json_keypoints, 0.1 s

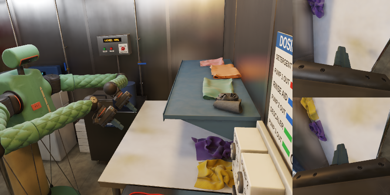R 785 -142 1057, 71 13 -70, -68 -13 -72, 0. L 783 97 1055, 72 1 -69, -69 -1 -72, 0. Base. Camera 1286 -1214 1646, -29 89 -34, 96 28 -8
{"right": {"points": [700.1, -158.0, 1140.0, 791.7, -140.6, 1063.8, 778.0, -143.2, 1049.4]}, "left": {"points": [696.5, 95.8, 1137.9, 776.2, 97.0, 1047.7, 790.1, 97.2, 1062.1]}, "base": [0.0, 0.0, 0.000]}

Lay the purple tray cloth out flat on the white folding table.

{"right": {"points": [738.2, -160.9, 1126.1, 829.8, -143.7, 1049.9, 816.1, -146.2, 1035.5]}, "left": {"points": [737.2, 92.2, 1126.2, 816.9, 92.6, 1035.9, 830.8, 92.7, 1050.4]}, "base": [0.1, 0.0, 0.000]}
